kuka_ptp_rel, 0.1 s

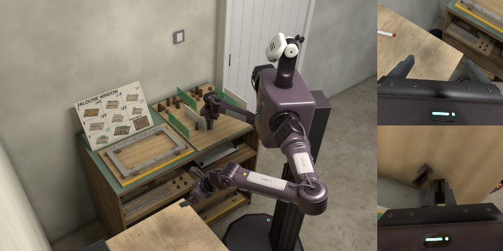R joints -8 -2 37 103 26 -96 56, 308 -463 37, -1 0 -100, -87 49 0, 16. L joints 117 92 -127 128 -42 -9 90, 473 274 265, 56 -32 -77, -50 -87 0, 110. Torso joints 890. Base. Camera 502 1242 1425, -3 -78 -63, -100 5 -2

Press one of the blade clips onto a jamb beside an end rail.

R: PTP_REL {A1 -0.06, A2 0.05, A3 -0.07, A4 0.14, A5 0.02, A6 -0.14, A7 0.06}
R: GRIP(0.0)
